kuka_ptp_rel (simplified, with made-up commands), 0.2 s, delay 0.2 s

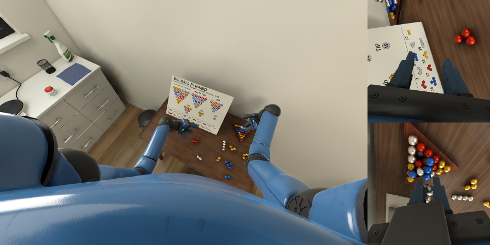R joints 20 22 72 9 -95 59, 543 -348 99, 3 17 -99, -98 -19 -6, 18. L joints -9 0 87 46 -66 26, 484 1 97, 26 -71 -65, -36 55 -75, 49. Torso joints 796. Base. Head 9 62. Camera 94 9 903, 47 7 -88, 15 -99 0

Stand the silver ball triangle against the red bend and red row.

R: PTP_REL {A1 0.28, A2 1.62, A3 -5.18, A4 -1.17, A5 3.95, A6 -2.00}
R: GRIP(0.0)
L: PTP_REL {A1 -0.01, A2 0.04, A3 -0.07, A4 0.00, A5 0.01, A6 -0.01}
